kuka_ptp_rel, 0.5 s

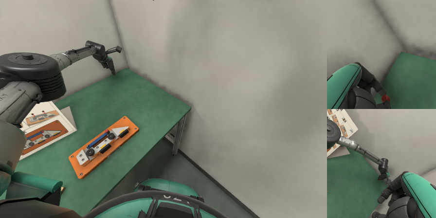R joints 123 2 -76 51 -65 83 163, 498 123 427, 0 0 -100, 26 97 0, 8, tips 15 31 125, 15 63 125, 6 43 74, -10 40 66, -21 39 59. L joints 92 34 -109 28 90 -44 29, 713 465 40, 0 0 -100, -89 -46 0, 3, tips 15 -34 124, 16 -58 125, 7 -45 63, -10 -42 57, -22 -41 51. Torso joints 257. Base. Camera 127 14 454, 61 12 -78, 17 -99 -2

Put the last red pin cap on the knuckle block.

R: PTP_REL {A1 0.08, A2 0.05, A3 0.02, A4 0.19, A5 0.00, A6 -0.01, A7 0.14}
R: GRIP(7.1)
L: PTP_REL {A1 5.43, A2 7.34, A3 -2.40, A4 13.31, A5 -3.12, A6 -1.23, A7 3.85}
L: GRIP(0.0)
L: SET_ring({ring_x -0.8, ring_y -0.6, ring_z -0.9})
